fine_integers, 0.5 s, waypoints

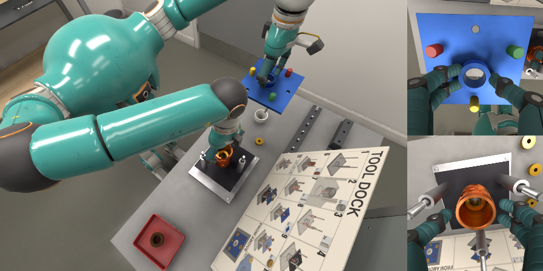R 519 0 140, 0 1 -100, 10 99 1, 64, tips 0 -41 145, 12 41 147, -12 40 147. L 521 201 258, 0 0 -100, 0 -100 0, 34, tips 0 26 145, 12 -25 146, -12 -24 146. Base. Camera 626 -185 634, -32 34 -88, 79 61 -6
51932,-15,13990,-1620,-31367,-193,6430,0,-4109,14530,1151,4089,14685,-1152,3973,14657,52084,20109,25755,-31404,18,-23,3384,0,2637,14498,1151,-2498,14608,-1152,-2415,14581,0,0,0

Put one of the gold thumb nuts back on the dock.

51561,-1001,21854,-653,-31418,-200,12610,0,-7463,14548,1152,7416,14636,-1152,7350,14696,51992,18069,25976,-31405,18,-61,1883,0,-1337,12414,1151,729,13193,-1152,534,13372,15,-1,1
